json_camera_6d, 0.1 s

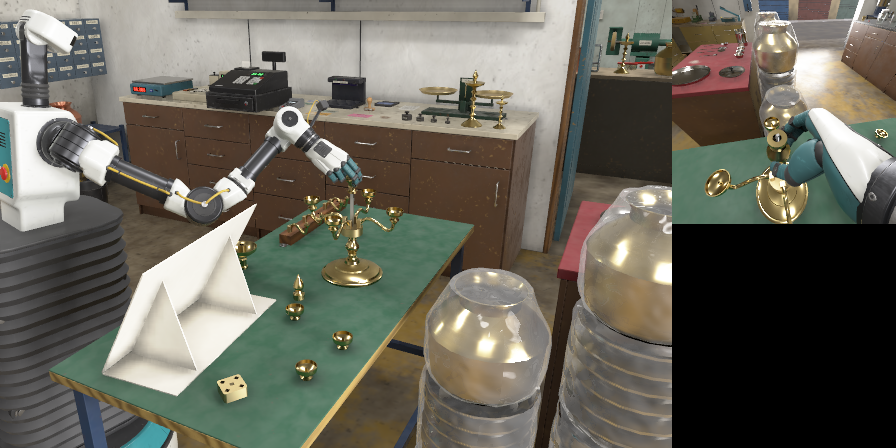R 41 -123 1538, 48 62 61, 58 29 -76, 30, tips 15 22 124, 24 69 125, 6 66 125, -10 43 56, -22 42 51. Base. Camera 740, -1 -93 -37
{"arm": {"position": [0.041, -0.123, 1.538], "rotation": [0.651, -0.726, 0.222, 0.584, 0.292, -0.757], "gripper": 0.030, "thumb": [0.015, 0.022, 0.124], "index": [0.024, 0.069, 0.125], "middle": [0.006, 0.066, 0.125], "ring": [-0.010, 0.043, 0.056], "little": [-0.022, 0.042, 0.051]}, "base": [0.000, 0.000, 0.000]}

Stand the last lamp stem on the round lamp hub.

{"arm": {"position": [0.041, -0.083, 1.554], "rotation": [0.651, -0.726, 0.221, 0.583, 0.292, -0.758], "gripper": 0.015, "thumb": [0.017, 0.036, 0.121], "index": [0.023, 0.061, 0.123], "middle": [0.006, 0.060, 0.123], "ring": [-0.011, 0.044, 0.055], "little": [-0.022, 0.042, 0.051]}, "base": [0.000, 0.000, 0.000]}
